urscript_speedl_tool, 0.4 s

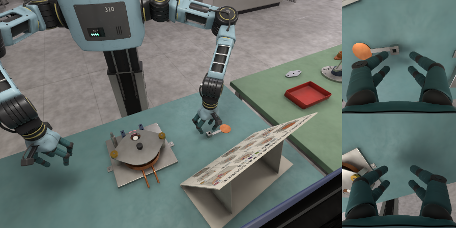R -391 545 330, 1 100 0, -100 0 -6, 44, tips 18 -30 131, 19 30 131, -19 30 131, -19 -30 131. L 135 654 544, 0 100 1, -95 0 -32, 42, tips 18 29 131, 19 -29 131, -19 -29 131, -19 29 131. Base. Camera 1555, -2 72 69, 100 3 0

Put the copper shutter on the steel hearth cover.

speedl(in_tool([0.000, -0.001, 0.000, 0.00, 0.00, 0.00]), a=5) # right
rq_move(155) # right
set_thumb([0.000, 0.000, 0.000]) # right
set_index([0.000, 0.000, 0.000]) # right
set_middle([0.000, 0.000, 0.000]) # right
set_ring([0.000, 0.000, 0.000]) # right
speedl(in_tool([0.000, -0.004, 0.010, 0.00, 0.01, -0.08]), a=5) # left
rq_move(159) # left
set_thumb([0.000, 0.000, 0.000]) # left
set_index([0.000, 0.000, 0.000]) # left
set_middle([0.000, 0.000, 0.000]) # left
set_ring([0.000, 0.000, 0.000]) # left
set_base([0.000, 0.000, 0.000])
